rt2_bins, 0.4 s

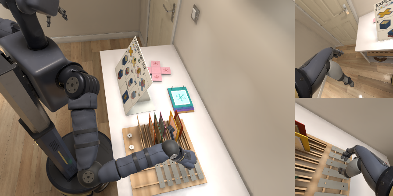R 246 -664 93, 1 8 -100, 69 -72 -5, 31, tips 15 24 124, 24 70 125, 6 70 125, -10 40 66, -21 39 60. L 317 374 343, 0 0 -100, -100 0 0, 96, tips 15 12 123, 21 -106 124, 4 -106 125, -13 -107 122, -28 -104 102. Base. Camera -168 -729 1002, 50 38 -78, 66 -75 6

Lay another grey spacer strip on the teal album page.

0 75 154 114 109 126 160 173 128 128 128 128 128 128 128 128 128 128 128 128 128 128 128 128 128 128 128 128 128 0 128 128 128 128 128 128 128 128 128 128 128 128 128 128 128 128 128 128
